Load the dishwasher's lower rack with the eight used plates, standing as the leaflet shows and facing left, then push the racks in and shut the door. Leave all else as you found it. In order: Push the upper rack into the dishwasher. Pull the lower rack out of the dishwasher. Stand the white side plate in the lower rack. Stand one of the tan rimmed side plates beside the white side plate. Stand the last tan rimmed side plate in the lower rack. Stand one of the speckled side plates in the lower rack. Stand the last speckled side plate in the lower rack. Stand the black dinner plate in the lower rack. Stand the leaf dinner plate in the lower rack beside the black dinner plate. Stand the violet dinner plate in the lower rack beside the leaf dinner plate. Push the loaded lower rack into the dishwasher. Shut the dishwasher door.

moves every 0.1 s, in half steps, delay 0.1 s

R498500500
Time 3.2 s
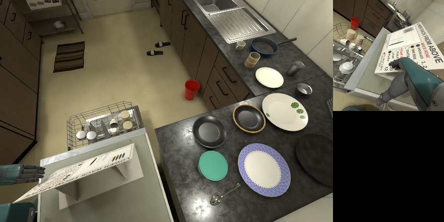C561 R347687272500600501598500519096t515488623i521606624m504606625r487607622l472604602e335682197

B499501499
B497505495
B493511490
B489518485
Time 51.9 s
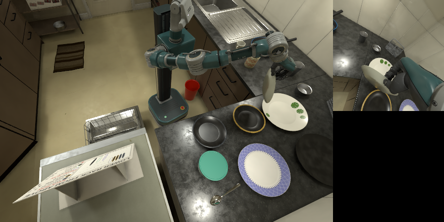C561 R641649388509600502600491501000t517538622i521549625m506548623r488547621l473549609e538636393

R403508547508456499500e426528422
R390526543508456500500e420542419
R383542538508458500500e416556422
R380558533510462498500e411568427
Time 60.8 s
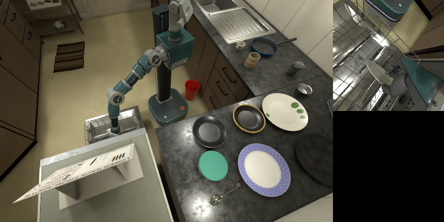C561 R405828351452585479578552535029t515523624i521567625m505568625r487568621l472570609e422704390

R511438504t500503500
R516430507
R532412516504504499500
R548392528506508497500
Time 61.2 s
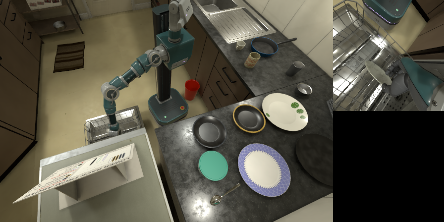C561 R407816352452585478577552535027t515525624i521567625m504568625r487568621l472570609e416692392

R562384535507508497500
R572382537509508496500
R582386537509510494500
R589388538509510494500e479452549
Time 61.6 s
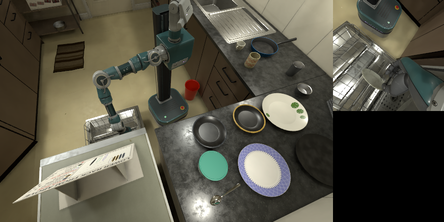C561 R419793358453587485580549534027t515526624i521567625m504568625r487568621l472570609e408674401

R593392540511508492500e482466544
R596396537511508492500t500499500i500501500
R602400534511510492500t499500500
R606406535511510492500
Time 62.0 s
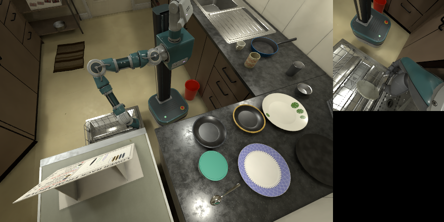C561 R438770366457590493585543531027t515526624i521567625m504568625r487568621l472570609e404665411

R610408534508508490500t500501500
R614412533508508490500
R617414529508510490500
R621416526508510490500t500499500i500501500
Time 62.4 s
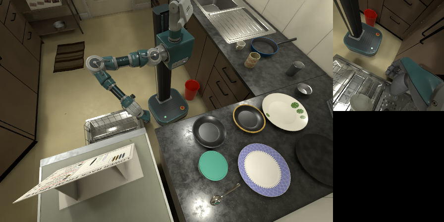C561 R464748375463593502589536528027t515526624i521568625m504568625r487568621l472570609e404665411

R623420526508508490500t500504500i500498500m500499500
R625426525508508490500t500500501i500499500
R626428521506510489500t500505500i500498500
R628428519504510489500t500499500i501500500
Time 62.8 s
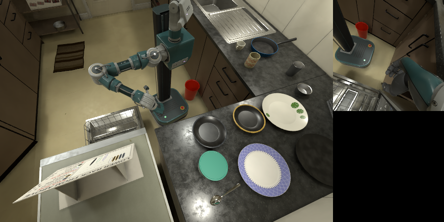C561 R486734380468595508593529524024t515528624i521567625m504567625r487568621l472570609e408671401

R627428515504512491500t500499500
R626430511504512491500l500499500
R625432507502512491500
R625434505502512489500i499500500
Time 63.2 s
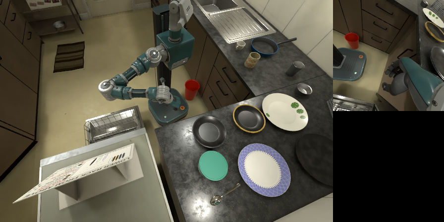C561 R513719383476596513596522517025t515527624i522567625m504567625r487568621l472570609e424682381

R627436503500514490500e617502427
R626440499500514492500e616490437
R628444496499514492500e623484448
R629448494498516490500r500499500e621482461
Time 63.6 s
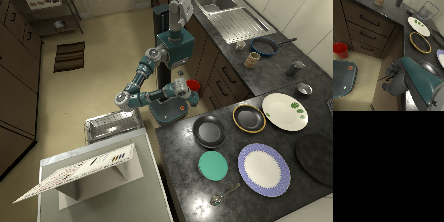C561 R540705383483597516598516508025t515527625i521567625m504567625r487568621l472570609e449684365

R632450489498518490500e619476472
R636454485496518491500e621472481
R637460480494518491500e616468490
R638466478492520491500
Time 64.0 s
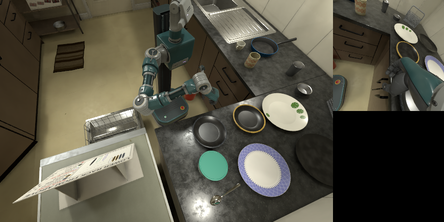C561 R569695380490598516599510496025t515527625i521567625m504567625r487567621l472569609e476678358

R638472474493522493500
R639478472493522493500
R641490469490522492500
R642498467488524492500
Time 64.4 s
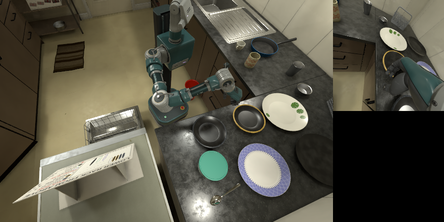C561 R598688375497599513598506481025t515527625i521567625m504567625r487567621l472569609e501671361

R640508466489524494500
R634516465489524494500
R620524467487522496500e600476565
R604528470487520496500e588464567
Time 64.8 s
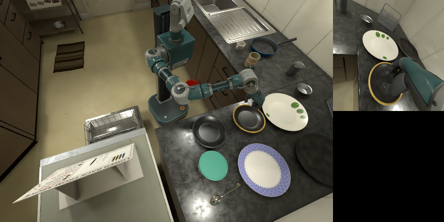C561 R628689368502600507594501465025t515527625i521567625m504567625r487567621l472569609e526667371

R583524478489516496500e573472566
R562522484491514496500e564492561
R543516488e548504550
R524510489496506499500e533506536
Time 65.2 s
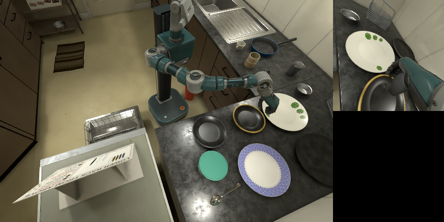C561 R647694364503600500589497454025t515527625i521567625m504567625r487567621l472569609e543661385

R509506492e518504519
Re505506507
R498500500500500498500
hold
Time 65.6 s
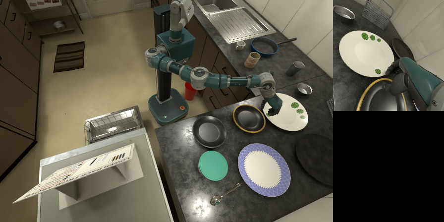C561 R651696363504600498587496452025t515527625i521567625m504567625r487567621l472569609e547662390

B501500499
B506499491
R496500501 B515497478
B520496470
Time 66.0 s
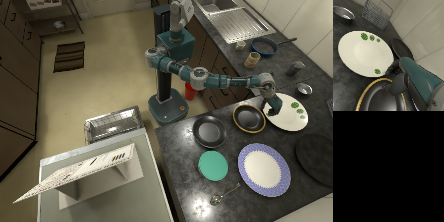C561 R650695361504600498587495451025t515527625i521567625m504567625r487567621l472569609e546662389

B517496475
hold
hold
hold
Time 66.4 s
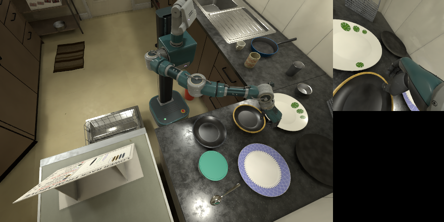C561 R644696344504600498583496445025t515527625i521567625m504567625r487567621l472569609e542662380

hold
hold
hold
hold
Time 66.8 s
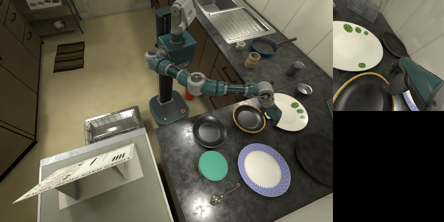C561 R644696346504600498584495445025t515527625i521567625m504567625r487567621l472569609e542662381

hold
R511518496t500505500i500496500m500496500r500496500l500495500
R525540491t500506500m500495500
R525548493i500496500r500496500l500495500e545514553
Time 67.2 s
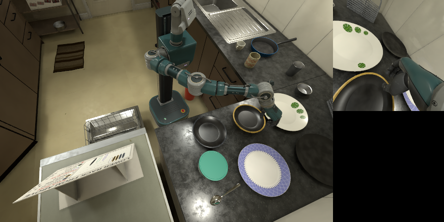C561 R645697346504600498584495445024t515527625i521566625m504566625r487566621l472569609e544663382

R514540497498500498500t500504500i500496500m500496500r500496500l500496500e523510526
R502528498498500498500t500504499i500499500m500499500
R496526501t501513496i500494498m500497499
R496518501t500501500i501500500m499500500
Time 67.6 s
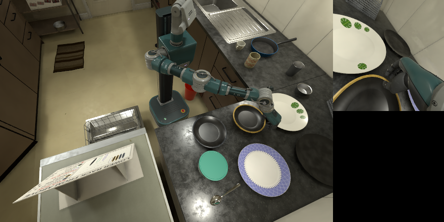C561 R649706344504600498584495446012t515534625i521561625m504561625r487561621l472563609e550666389

R496514503t501508498i500496499m500498499
R494508503t501512495i500493498m500496498
R493502503t500496501i500502501m500501501
R491500504t499491502i500502501m500501501
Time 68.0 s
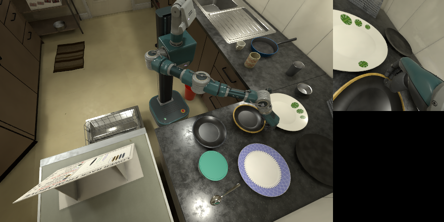C561 R649709344504600498584495446000t516543622i521558624m504559624r487560621l472562609e549667387

R489498506
R489500508
R487502508t500498501i500500501
R488504510
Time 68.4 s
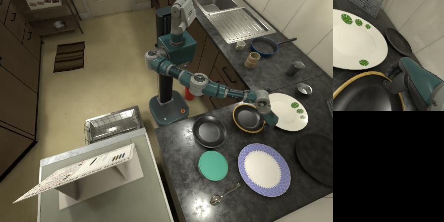C561 R648709345505600497584495446010t515535624i521560625m504560625r487560621l472562609e546667383

R484506511i500499500
R484508513
R482508514
R482508514i500499500
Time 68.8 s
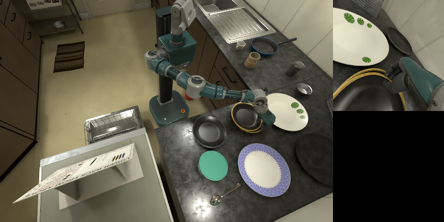C561 R645710347505600497584495446011t515534625i521560626m504560625r487560621l472562609e541666379

R482508512
R482508512
R480508512i500498499
R484502511i500497499m500499500
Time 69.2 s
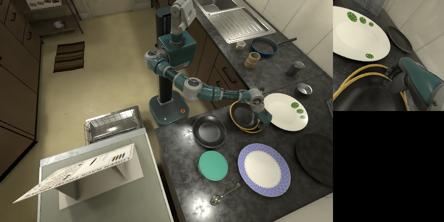C561 R642711349505600497584494446011t515535624i521561626m504561625r487560621l472562609e536665374

R491492508m500498500e495508493
R499478504i500497499e502506502
R502464502
R502462502i500501500
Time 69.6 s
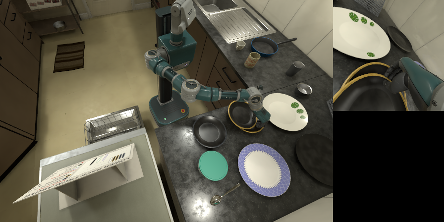C561 R640710350504600498584495446009t515534625i521558625m504559625r487560621l472562609e534665372

R500476502m500501500
hold
hold
hold
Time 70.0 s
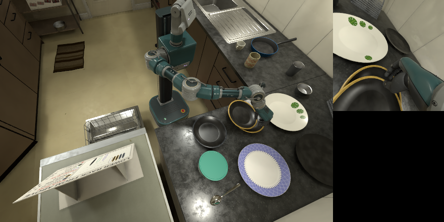C561 R640705350504600498584495446010t515534625i521559625m504560625r487560621l472562609e535663374

hold
hold
R497500505
hold
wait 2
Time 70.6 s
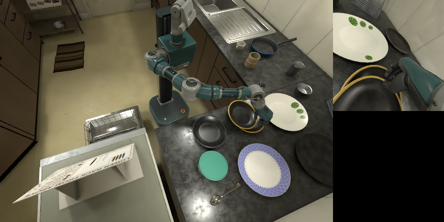C561 R640705350505600498584495446010t515534625i521559625m504560625r487560621l472562609e534663373

R485476507492500489500t500498500i500502500m500502500r500502500l500502500
R466452516485500476500i500503500l500503500
R442444529485500474500t500496500i500504500m500504500r500504500l500504500
R429454544488500480500t500498500i500502500m500502500r500502500l500502500
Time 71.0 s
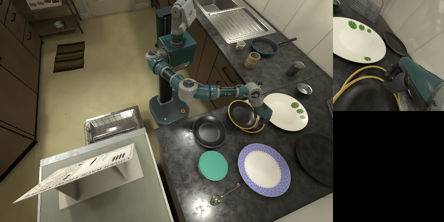C561 R637700351513599492583485446013t515533625i521561625m504561625r487562621l472564609e527660369

R424464551489500484500t500497500i500503500m500503500r500503500l500503500
R423468553492500487500e420476474
R419470556492500487500t500497500i500503500m500503500r500503500l500503500e425478480
R415472559492500487500e426484483
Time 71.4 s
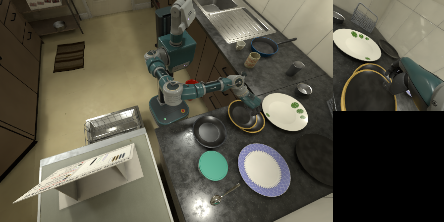C561 R622692360526595484580469448019t515530625i521564625m504564625r487565621l472567609e509655361

R417480558492500487500t500498500i500502500e432492486
R419490556492500489500l500501500e437500488
R419502556492500489500e441508489
R424512553492500489500e448512492
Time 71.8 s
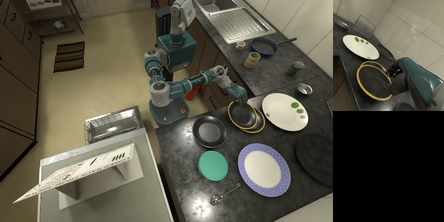C561 R605687372536591478576458451024t515528625i521567625m504566625r487567621l472569609e494652358

R452510536495500493500e468510494
hold
hold
hold
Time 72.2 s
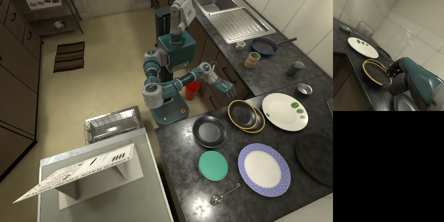C561 R594688379541587474573451453024t515527625i521567625m504566625r487567621l472569609e487654356

hold
hold
R509540496495500495500
R519576490490498490500
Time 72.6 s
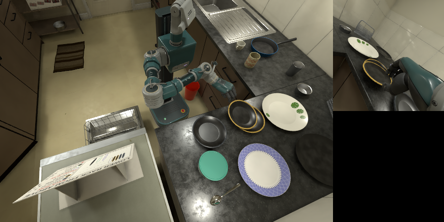C561 R594689378541587474573451453024t515527625i521567625m504566625r487567621l472569609e487654356

R524582487490498492500e519566490
R524560487493500493500e517546495
R526542487e518532499
R526530487
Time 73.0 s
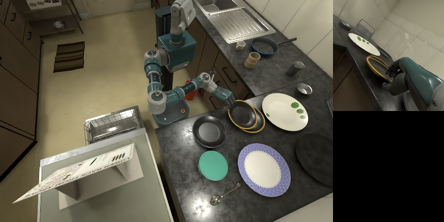C561 R599704375546583469571444456024t515527625i521567625m504566625r487567621l472569609e491666354

R528518487
R526510487
R526506485
R524506485t500504500i500498500m500497500r500498500l500497500
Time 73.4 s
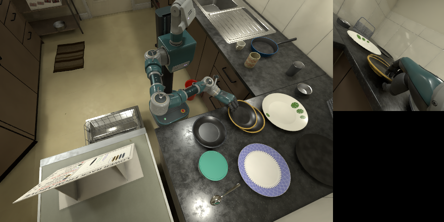C561 R605707371546583469571444456024t515527625i521567625m504566625r487567621l472569609e494670355

R519504490t500506500i500496500m500495500r500496500l500495500
R509500496i500496500m500495500r500496500l500495500
R504498501t500505500i500496500m500494500r500496500l500495500
R504496499t500500499i500496500m500494500r500496500l500495500
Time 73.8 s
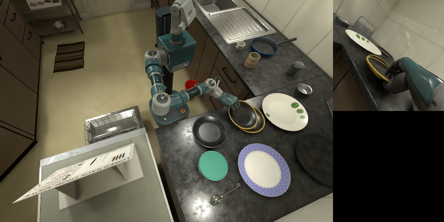C561 R608708369546583469570444456015t515532625i521563625m504562625r487563621l472565609e496671355

R504496499t500499500i500496500m500494500r500496500l500495500
R504494501i500495500m500494500r500496500l500495500
R504494501i500495500m500494500r500496500l500494500
R504494501i500495500m500495500r500496500l500494500
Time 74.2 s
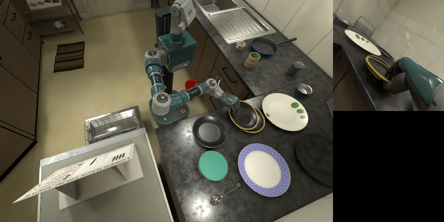C561 R609707369546583469570444456010t515531625i521558625m504555626r487559621l472559609e496670355

R502494502i500495500r500495500
R501494504i500495500r500495500
R501492504t501508498i500498499m500498499r500493500l500495500e502488502
R502492502t502521493i499493496m501495497r500494500
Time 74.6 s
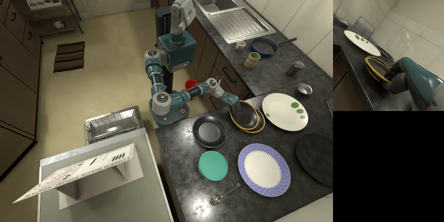C561 R609706369546583469570444456006t515531625i521552626m504551626r487553621l472553609e497670355

R502484502500500502500t504533485i499487492m501491495
R502476500503500504500t505539479i498481490m501489494r502494497
R506460497508500513500t505537480m501489494r502492496
R513446493514500522500m501488493
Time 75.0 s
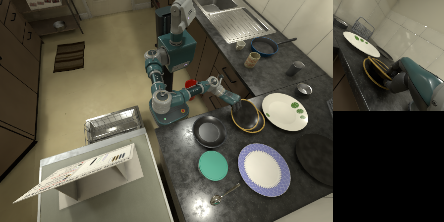C561 R609703368545584470572446455000t516538623i522551624m503549625r487550622l472549609e497666355

R521426490517500523500r501494497e516418519
R526412485517500523500i497480490m502489494
R529402482513500516500i497480489
R531400482508500511500t502534481i497478488
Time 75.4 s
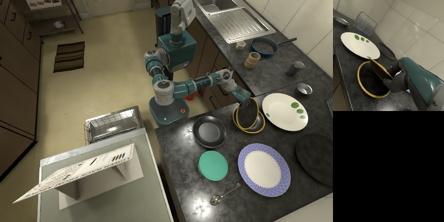C561 R613687366530593481579464450000t518540623i522553625m505548625r487547621l472549609e500651359

R535404481508500513500i497476486
R535408481512500518500
R534418484517500523500
R526432487517500525500
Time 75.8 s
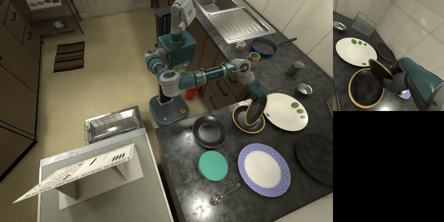C561 R620667361519598488583478448000t518540622i521553625m503548625r488547621l472549609e508641365

R515460495511500516500
R504484499503500506500e517490517
Rt501532482m502488493e503496506
hold
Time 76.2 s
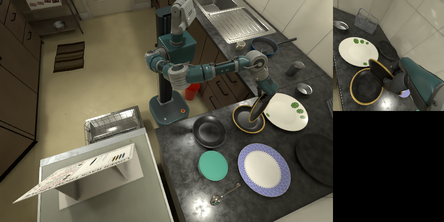C561 R622660360509600496584490447000t518540622i521553625m503548625r488547621l472549609e518637372

hold
R495498507500498500500
R488494512
R475486519500496502500t500532482i498475486r501497499
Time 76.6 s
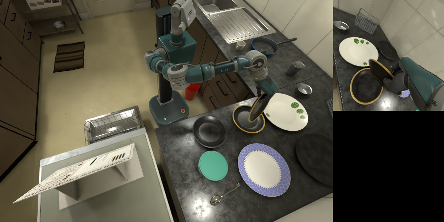C561 R622660361509600496585490448000t518540622i521553625m503548625r488547621l472549609e517637372

R462478525501494504500
R448470536501490504500
R434466547501488504500e447480488
R417462556503484506500e435478488
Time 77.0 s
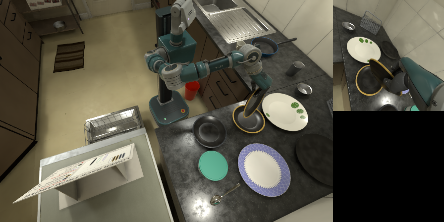C561 R613656367507600496588492452000t517540622i520553625m503548625r488547621l472549609e511635370

R404462565503480506500t499531483m502488492e426484487
R396468566503478506500e422494486
R390474565505476505500e418502485
R386486562505474503500e413514482
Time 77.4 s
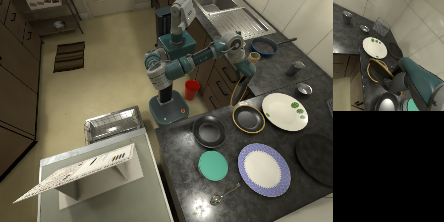C561 R592648379504600499594496465000t517540622i520553625m504548625r488546621l472549609e495631367

R381498561505470503500e409524482
R380516553507470503500e405540481
R384534544509470502500e403554482
R391554535509470502500e402568486
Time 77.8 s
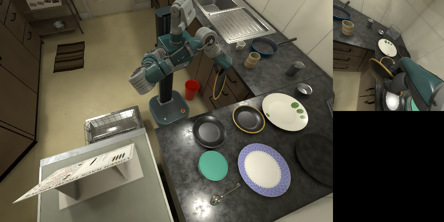C561 R566650391503600503599497485000t517540622i520553625m504548625r488546621l472549609e476636363

R397566525509470502500e403576492
R399578513509472502500t498531483i499474485e398584501
R401584504509474502500e394588512
R402590498507476505500e391586529
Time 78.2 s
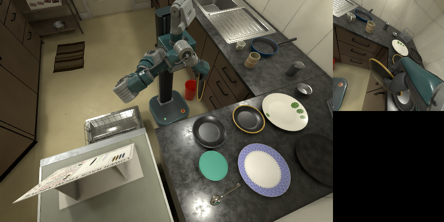C561 R544664394501600508600499505000t517540622i520553625m504548625r488546621l472549609e455651362

R403592494505478507500e390580543
R408592489505480507500e395570556
R413592484503482507500e401556568
R415594479501484508500t497531484r500498499
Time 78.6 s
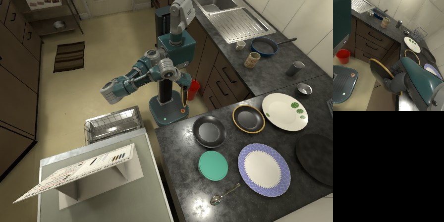C561 R523684392496599512598502521000t517540623i520553625m504548625r488547621l472549609e432667370

R414594477500484508500
R414592474500486508500
R411588472498488511500
R412588474496488511500
